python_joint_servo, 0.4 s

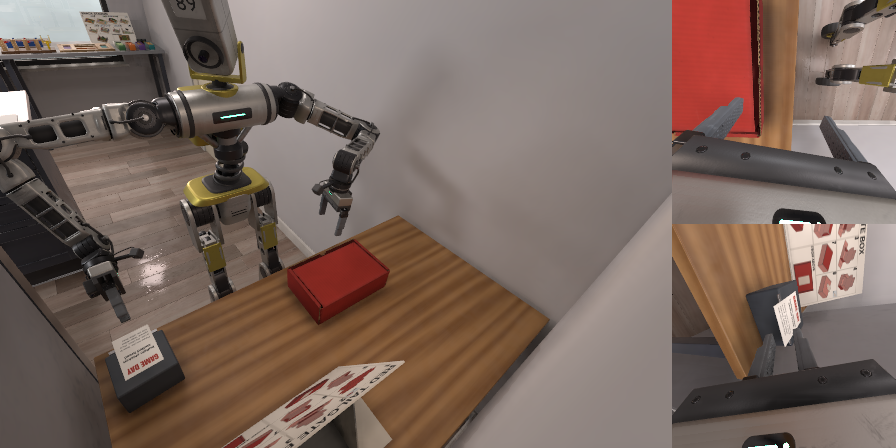R joints 25 93 -92 114 -74 -47 63, 355 -426 900, 93 5 -37, 37 2 93, 26. L joints 58 50 -66 115 77 -90 -42, 385 172 955, -3 -15 -99, -98 20 0, 108. Torso joints 483. Base. Camera 995 -348 1567, -59 53 -61, 62 78 8
right.servo_j([0.441, 1.618, -1.604, 1.982, -1.292, -0.824, 1.097])
right.gripper.move(0.026)
left.servo_j([1.015, 0.881, -1.157, 2.000, 1.351, -1.565, -0.737])
left.gripper.move(0.108)
torso.move(0.483)
base.move(0.000, 0.000, 0.000)

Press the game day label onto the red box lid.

right.servo_j([0.466, 1.467, -1.570, 1.824, -1.305, -0.828, 1.116])
